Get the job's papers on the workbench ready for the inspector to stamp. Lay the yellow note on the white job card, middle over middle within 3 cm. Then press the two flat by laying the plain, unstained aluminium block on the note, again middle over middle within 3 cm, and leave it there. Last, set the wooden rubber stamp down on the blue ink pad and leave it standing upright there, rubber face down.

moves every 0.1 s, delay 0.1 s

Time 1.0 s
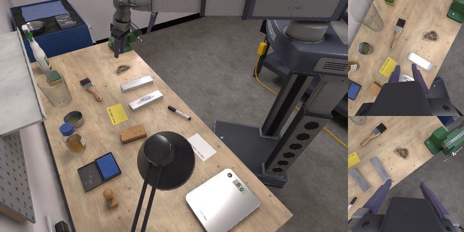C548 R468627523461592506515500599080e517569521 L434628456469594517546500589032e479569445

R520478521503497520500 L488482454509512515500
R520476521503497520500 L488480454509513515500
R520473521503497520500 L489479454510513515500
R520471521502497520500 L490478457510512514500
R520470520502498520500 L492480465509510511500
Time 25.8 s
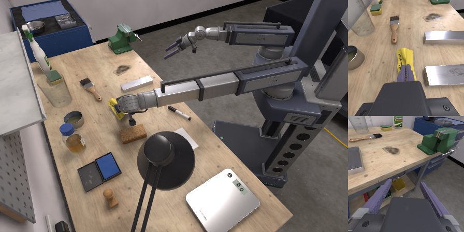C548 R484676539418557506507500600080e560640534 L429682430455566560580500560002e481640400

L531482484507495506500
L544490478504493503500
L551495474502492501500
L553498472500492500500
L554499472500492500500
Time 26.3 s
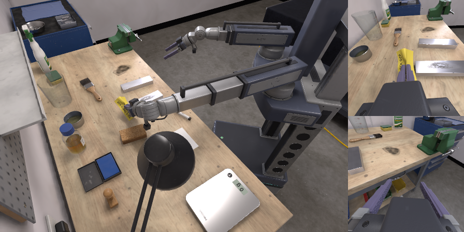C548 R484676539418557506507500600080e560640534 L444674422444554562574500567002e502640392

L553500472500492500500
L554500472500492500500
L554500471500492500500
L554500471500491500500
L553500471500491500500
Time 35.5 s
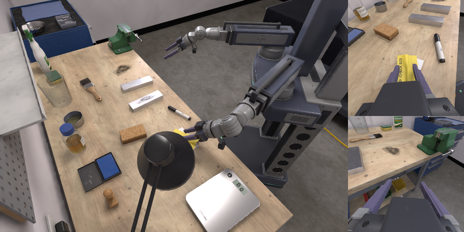C548 R484676539418557506507500600080e560640534 L507682387434566535547500588037e565640383

L455488509502491506540
L445495513501489502537
L442497516501488501500
L442498519500487500500
L442498523500487500500
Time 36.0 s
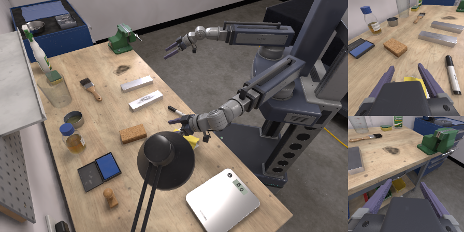C548 R484676539418557506507500600080e560640534 L486677391424558528534500594070e554640389

L445499526500486500500
L447499530500486500500
L450499534500486500500
L453498537499487500500
L457498541500486501500
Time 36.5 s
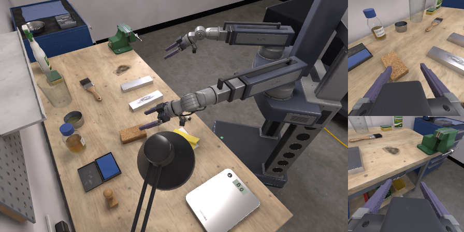C548 R484676539418557506507500600080e560640534 L461677404419558511513500599080e534640407

L461498544500486501500
L466498549500486500500
L470499551500486500500
L477499554500486500500
L482498555500486500500
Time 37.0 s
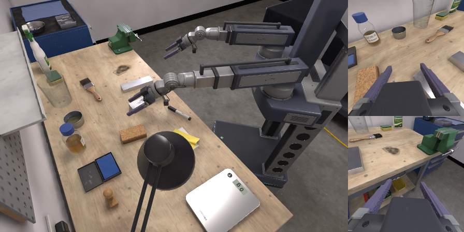C548 R484676539418557506507500600080e560640534 L443677425419558493491500600080e518640433

L488498557500486500500
L493498557500486500500
L499499558500487500500
L504499559500487500500
L509499558501487500500
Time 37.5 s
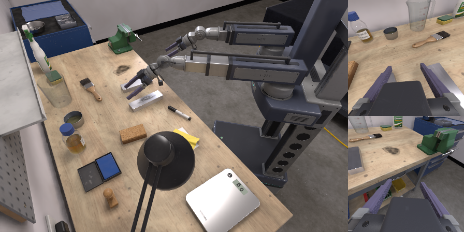C548 R484676540418557506507500600080e560640534 L437677452422558475469501595080e510640464

L512499556501488500500
L514502548501490499500
L513506538502492497500
L509508523502495496500
L504508511502498495500
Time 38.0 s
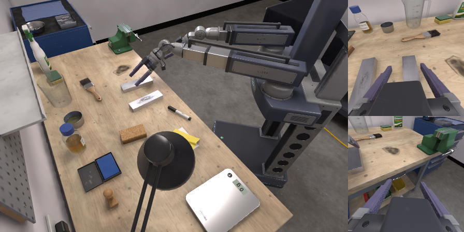C548 R484676540418557506507500600080e560640534 L443677476429559462453500588080e510640490

L502505503
L500502501501500499500
hold
hold
hold
hold
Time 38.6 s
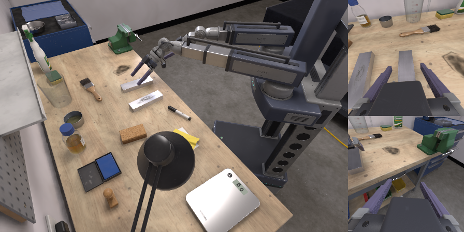C548 R484676540418557506507500600080e560640534 L444680479432563462451500587080e509640493

hold
L500500499
L500500499500500500500
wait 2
L501504500501500498500
L501509500503500495500
L502515500505500492500
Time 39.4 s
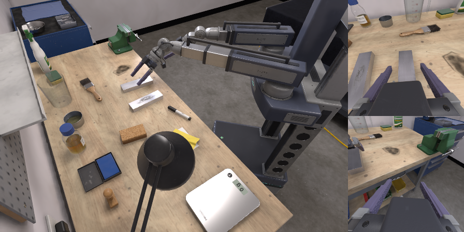C548 R484676540418557506507500600080e560640534 L444680479433564462451500587080e509640493

L502518500506500490500
L502517500505501490500
L501513500504501492500
L502507501503500495500
hold
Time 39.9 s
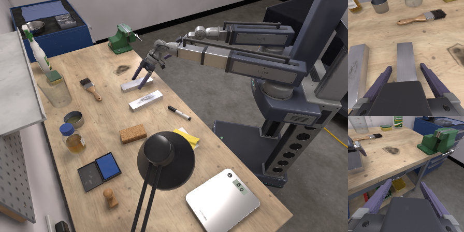C548 R484676540418557506507500600080e560640534 L444687479442575468452500588080e503640490

hold
L500499500
hold
L500499500500500500460
L500499500500500500460
L500499500500500500460
hold
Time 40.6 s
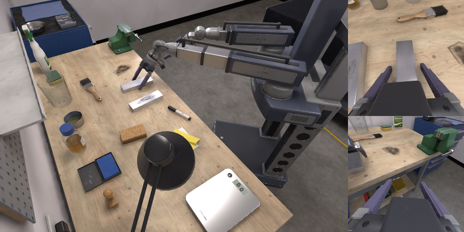C548 R484676540418557506507500600080e560640534 L444688479444577469451500587079e503640490

L501499500500500500460
L501499500500500500460
L501499500500500500460
L500499499500500500490
L500499499500500500490
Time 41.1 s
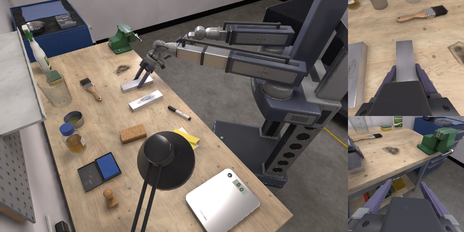C548 R484676540418557506507500600080e560640534 L444688479444577469451500587051e503640490

L500499499500500500490
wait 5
R500497500 L500496500
R500490500e500491500 L500490500e500491500
R501481500e500482500 L501481500e501482500
R501473500e501477500 L501473500e502477501
R501470500e501474500 L502468500e504474501
R501473500e500475500 L501471501e502475501
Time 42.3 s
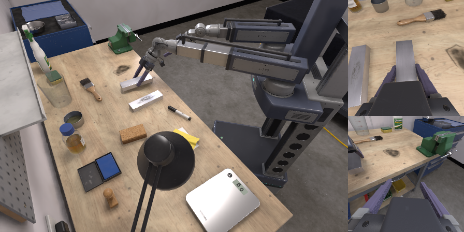C548 R484671540418557506507500600080e560635534 L444683479444577469451500587051e503635490

R501481500e500482500 L502479501e501482500
Re500491500 Le500491500
hold
hold
L505498494500502501500
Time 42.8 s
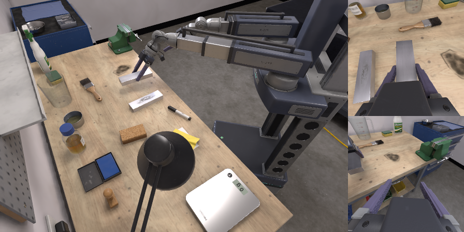C548 R484664540419558506507500600080e560627534 L444676479444577469451500587051e503627490

L511498486500505500500
L520498472500510500500
L527498461500513500500
L533498453500516501500
L535497450500516500500
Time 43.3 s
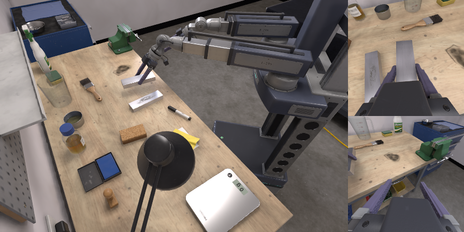C548 R484664540419558506507500600080e560628534 L450676470441577475461500592051e511628479

L536498450499517500500
L536498450499517500500
L536498450499517500500
L536498450500516500500
L536498450499516500500
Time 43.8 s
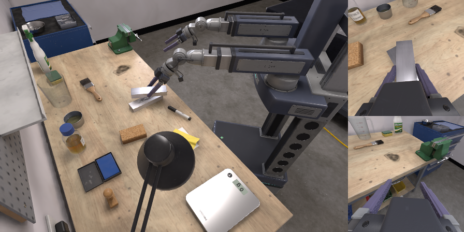C548 R484664540418558506507500600080e560628534 L466676447436577493489500599051e531628450

L536498450499517500500
L536498450499517500500
L536498450500517500500
L536498450499517500500
L537498450499517500500
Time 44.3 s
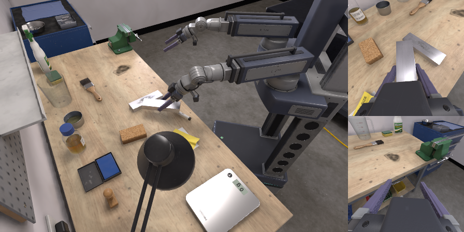C548 R484664539418558506507500600080e560628534 L483676423437577511516500599051e547628423

L537498450499517500500
L537498450499517500500
L535499452499517500500
L533499456499516500500
L526499465500512499500
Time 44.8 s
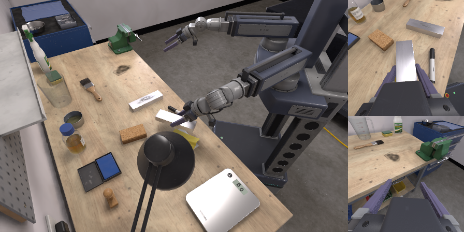C548 R484664539418558506507500600080e560628534 L500675399441576527543500590051e557628397

L518499476500508499500
L509499488500504499500
hold
hold
hold
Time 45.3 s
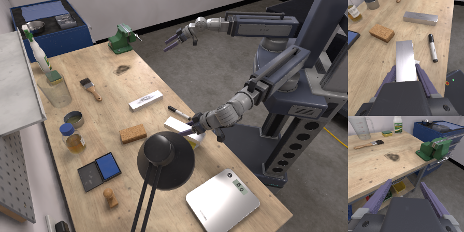C548 R484664539418558506507500600080e560628534 L508676388446576535554500584051e560628384

L501499501500501500500
R500505501e500506500 L501503501e500506498
R500513501e500514500 L501512501e500514499
R500522501e499522500 L501521500e500522500
R501527501e500525500 L500526500e500525500
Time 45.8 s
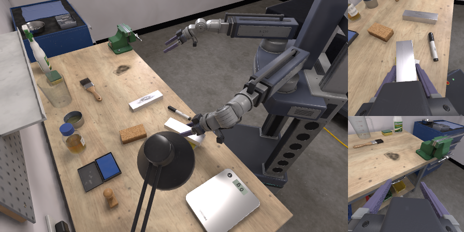C548 R484667539419558506507500600080e560629534 L508679389446576535555500584051e560629384

R501526501e500526500 L500525500e500526500
R501521501e501522500 L500519501e501522500
R500511500e500513500 L501510501e501513500
Re500504500 Le501504500
hold
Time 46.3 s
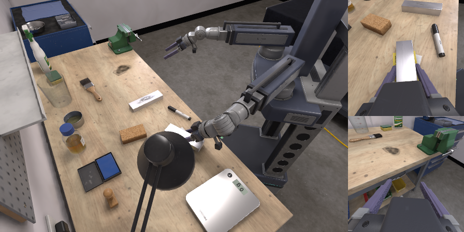C548 R484676539418558506507500600080e560640534 L508688389446576535555500584051e560640384

hold
hold
hold
L500500501500500500521
hold
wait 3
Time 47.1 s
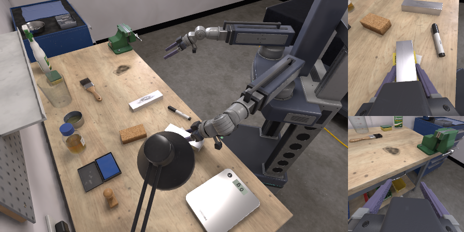C548 R484676539418558506507500600080e560640534 L508688389446577535555500584051e559640384

R500500501
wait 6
L500499501
hold
hold
L500495501501500502500
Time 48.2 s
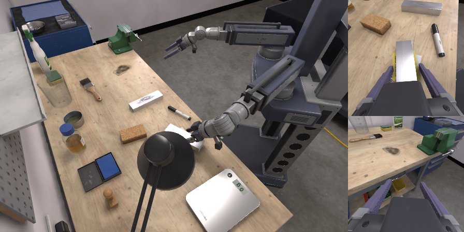C548 R484676539418557506507500600080e560640534 L508688389446576535555500584072e560640384

L500490501503500505500
L499482501506500510500
L498475500508499513500
L493474494508496513500
L487477487507493511500
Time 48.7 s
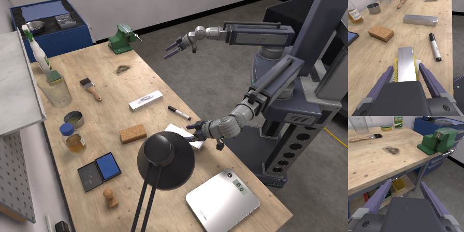C548 R484676539418557506507500600080e560640534 L507682389437566541554500584072e563640382

L477484476504487507500
L470491467502483504500
L466496462500480502500
L464498460500479500500
L464498460500478500500
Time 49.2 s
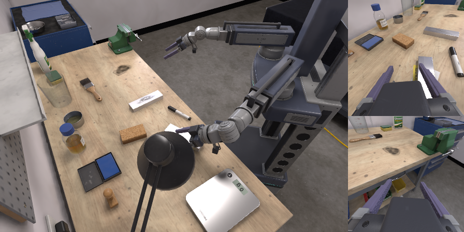C548 R484676539418557506507500600080e560640534 L495677375423558527533500594072e561640377

L465499459500478500500
L466498460500478500500
L466499460499478500500
L466498460499478500500
L466498459499478500500
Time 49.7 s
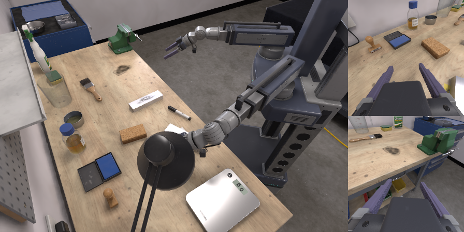C548 R484676539418557506507500600080e560640534 L479677356419558499498500600072e550640374

L467498459500478500500
L467498459500478500500
L467499460500479500500
L467499461500480500500
L466500465500483499500
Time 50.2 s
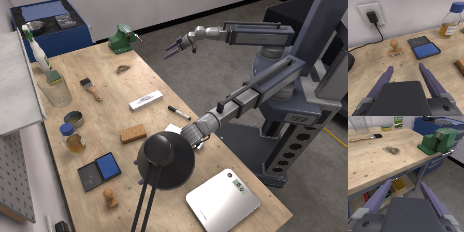C548 R484676539418557506507500600080e560640534 L463677337424558471465500593072e532640371

L466501469500488499500
L472502478501493498500
L480502486
L490500494
hold
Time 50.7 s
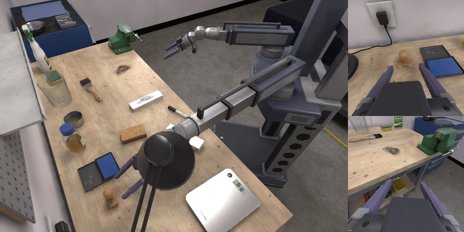C548 R484676539418557506507500600080e560640534 L450678325430560461451500587072e514640365

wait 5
L501498501
hold
hold
hold
L495500498
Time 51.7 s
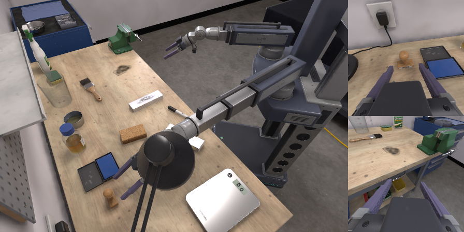C548 R484676539418557506507500600080e560640534 L450678325430559461451500587072e514640364

L489501494500500499500
L479502488501500498500
L474503485501500498500
L475502486501500498500
L482501490
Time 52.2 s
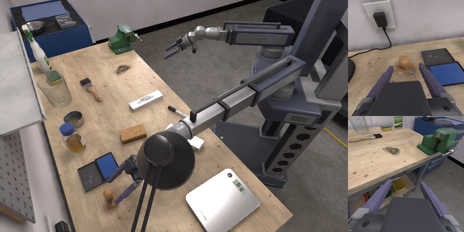C548 R484676539418557506507500600080e560640534 L443679321431561462451500587072e507640360

L491500495
hold
L500499501500500500500
hold
hold
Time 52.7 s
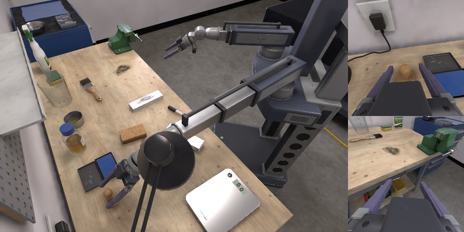C548 R484676539418557506507500600080e560640534 L438680319432562462451500587072e501640357

hold
L500498501500500500460
L500498501500500500460
L500498501500500500460
L501498500500500500460
L501498500500500500460
L501498500500500500460
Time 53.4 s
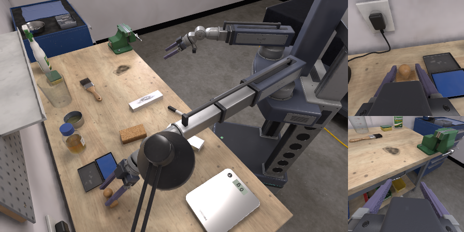C548 R484676539418557506507500600080e560640534 L438679319432562462451500587048e501640357

L500499501500500500460
L500499501500500500466
hold
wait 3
R500497501 L500497501
R500492501e500493500 L500492501e500493500
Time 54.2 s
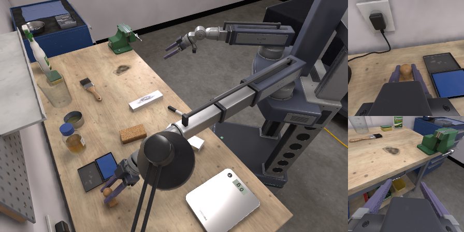C548 R484676539418557506507500600080e560640534 L438679319432562462451500587030e501640357

R501488501e500488500 L500487501e500488500
R501488501e500488500 L501487501e500488500
hold
hold
L500499500
